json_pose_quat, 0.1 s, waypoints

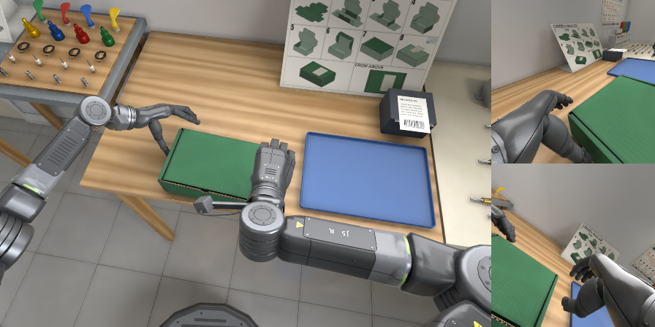R 510 -174 944, 43 -5 -90, 89 -16 43, 42, tips 15 19 124, 21 76 125, 4 76 125, -12 78 121, -27 80 109. L 640 48 852, -21 -51 -83, -81 56 -14, 96, tips 15 12 123, 21 -105 125, 4 -107 126, -13 -107 122, -28 -104 103. Base. Camera 213 -151 1528, 46 3 -89, 4 -100 -1
{"right": {"position": [0.510, -0.174, 0.944], "rotation": [0.159, 0.745, 0.630, 0.152], "gripper": 0.042, "thumb": [0.015, 0.019, 0.124], "index": [0.021, 0.076, 0.125], "middle": [0.004, 0.076, 0.125], "ring": [-0.012, 0.078, 0.121], "little": [-0.027, 0.080, 0.109]}, "left": {"position": [0.640, 0.048, 0.852], "rotation": [0.219, 0.426, -0.856, 0.191], "gripper": 0.096, "thumb": [0.015, 0.012, 0.123], "index": [0.021, -0.105, 0.125], "middle": [0.004, -0.107, 0.126], "ring": [-0.013, -0.107, 0.122], "little": [-0.028, -0.104, 0.103]}, "base": [0.000, 0.000, 0.000]}

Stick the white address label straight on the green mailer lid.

{"right": {"position": [0.524, -0.229, 0.946], "rotation": [0.167, 0.743, 0.629, 0.157], "gripper": 0.045, "thumb": [0.015, 0.017, 0.125], "index": [0.021, 0.077, 0.125], "middle": [0.004, 0.076, 0.124], "ring": [-0.012, 0.077, 0.121]}, "left": {"position": [0.640, 0.049, 0.852], "rotation": [0.218, 0.432, -0.854, 0.191], "thumb": [0.015, 0.013, 0.123], "index": [0.021, -0.105, 0.124], "little": [-0.028, -0.105, 0.102]}}
